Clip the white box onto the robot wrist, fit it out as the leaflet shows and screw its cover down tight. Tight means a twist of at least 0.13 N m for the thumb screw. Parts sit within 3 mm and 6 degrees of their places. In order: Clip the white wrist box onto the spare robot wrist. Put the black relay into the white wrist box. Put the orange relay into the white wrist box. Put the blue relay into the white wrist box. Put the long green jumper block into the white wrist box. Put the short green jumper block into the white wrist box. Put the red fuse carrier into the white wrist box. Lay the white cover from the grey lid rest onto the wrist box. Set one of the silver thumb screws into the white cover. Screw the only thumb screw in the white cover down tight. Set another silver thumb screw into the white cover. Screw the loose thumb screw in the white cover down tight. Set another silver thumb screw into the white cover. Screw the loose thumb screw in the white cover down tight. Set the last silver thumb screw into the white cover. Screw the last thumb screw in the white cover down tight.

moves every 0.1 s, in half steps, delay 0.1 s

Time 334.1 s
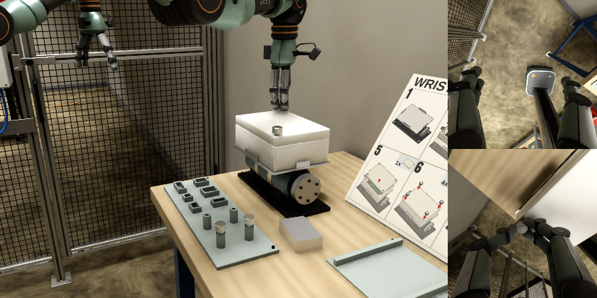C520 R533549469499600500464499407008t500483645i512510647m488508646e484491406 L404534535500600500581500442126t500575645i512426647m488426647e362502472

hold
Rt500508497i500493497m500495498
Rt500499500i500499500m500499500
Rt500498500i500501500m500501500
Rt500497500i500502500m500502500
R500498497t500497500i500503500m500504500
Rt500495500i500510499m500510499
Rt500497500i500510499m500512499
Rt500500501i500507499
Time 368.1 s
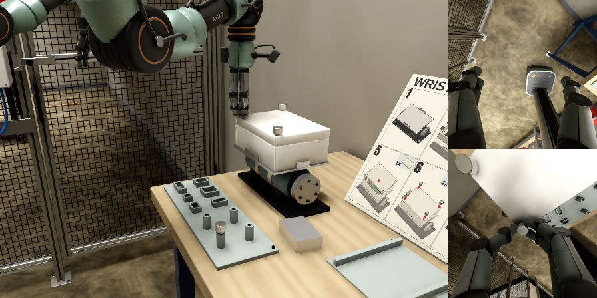C520 R508549458499600499475499403009t500484645i512509646m488511647e464507394 L404534535500600500581499442126t500575645i512426647m488426647e363502472

Rt500511496i500496499m500490496
Rt500512495i500495498
Rt500510496i500496498m500491496
R499498496t500503499i500498499m500497499
Rt500499500i500501500m500501500
Rt500498500i500502500m500502500
Rt500497500i500504500m500503500
Rt500496500i500505500m500504500
R499498499500496500500t500494499i500509500m500508499
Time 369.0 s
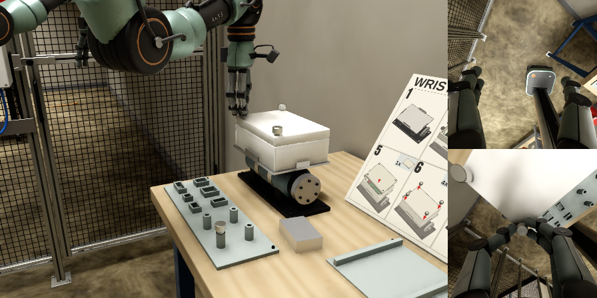C520 R508549458499600500469500405015t500481646i512512646m488514647e464508393 L404534535500600500581500442126t500575645i512426647m488426647e363502473

R499498499500470500500t500497499m500506499
R499498499500440500500t500499500
R497498497500416500500t500501500
R497498497500402500500
R500498497500396500500t500501500
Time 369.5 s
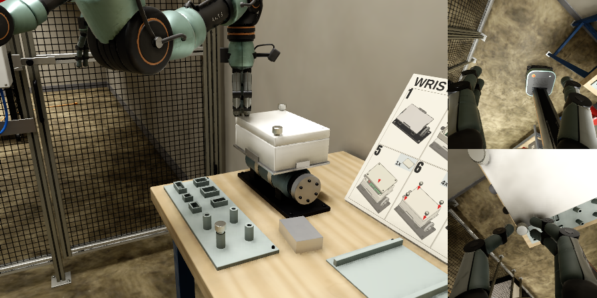C520 R508549458499600499519500402026t500478645i512520646m488521646e464508393 L404534535500600500581500442126t500575645i512426647m488426647e363502473

R500498497500396500500
R499498499500394500500
R499498499500396500500
R499498499500394500500
R499498499500396500500
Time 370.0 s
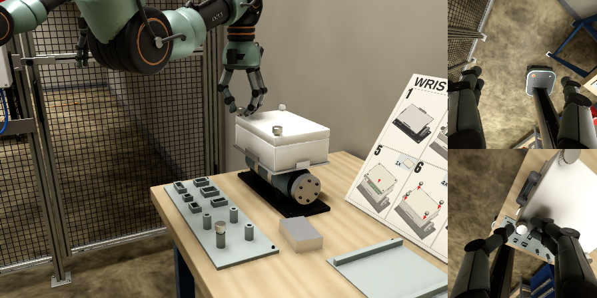C520 R509549458500600499592499462025t500478645i512521646m488521646e464507393 L404534535500600500581500442126t500575645i512426647m488426647e363502473

R500498497500396500500
R500498497500396500500
R500498497500396500500
R497498497500394500500
R497498497500396500500
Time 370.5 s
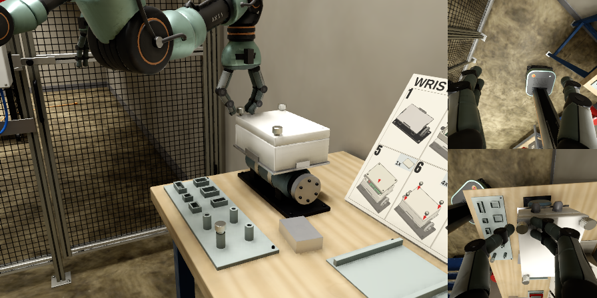C520 R509549458501600499582499557025t500478645i512521646m488521646e464508393 L404534535500600500581500442126t500575645i512426647m488426647e363502473

R499498499500396500500
R500498497500398500500
R500498497500396500500
R500498497500394500500
R499498499500398500500
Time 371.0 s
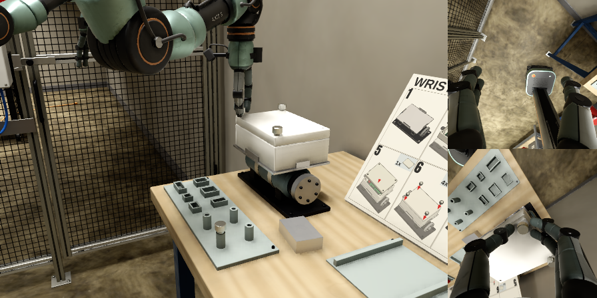C520 R508549458501600500497500600025t500478645i512521646m488521646e464508393 L404534535500600500581500442126t500575645i512426647m488426647e363502473

R499498499500396500500
R499498499500396500500
R499498499500396500500
R500498497500398500500
R500498497500396500500
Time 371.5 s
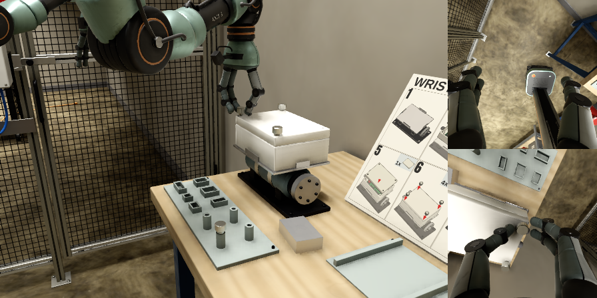C520 R508548458500600501415500553025t500478645i512521646m488521646e464507394 L404534535500600500581500442126t500575645i512426647m488426647e363502473

R500498497500394500500
R499498499500396500500
R499498499500398500500
R499498499500410500500
R497498497500426500500
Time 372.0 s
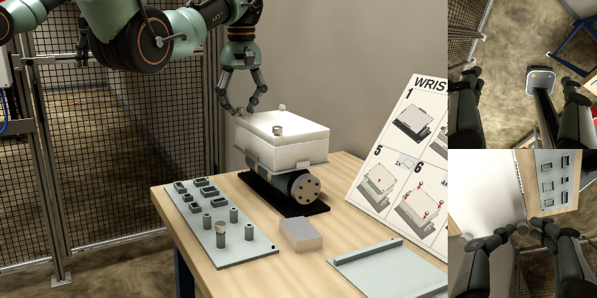C520 R508548458499600501409499459025t500478645i512521646m488521646e464507394 L404534535500600500581500442126t500575645i512426647m488426647e363502473

R497498497501456499500
hold
hold
hold
Rt500505500i500496500m500496500
hold
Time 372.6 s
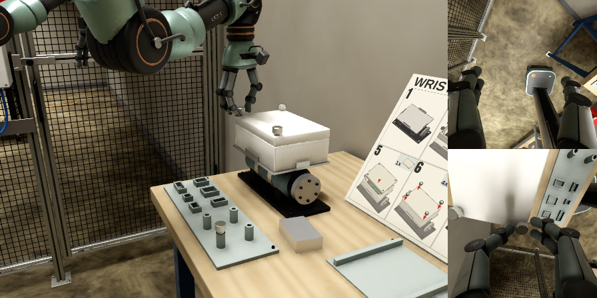C520 R508548458499600501423500436025t500478645i512521646m488521646e464508393 L404534535500600500581500442126t500575645i512426647m488426647e363502473

Ri500496500m500496500
Rt500499500i500496500m500496500
Rt500499500i500496500m500496500
Ri500496500m500496500
Ri500495500m500496500
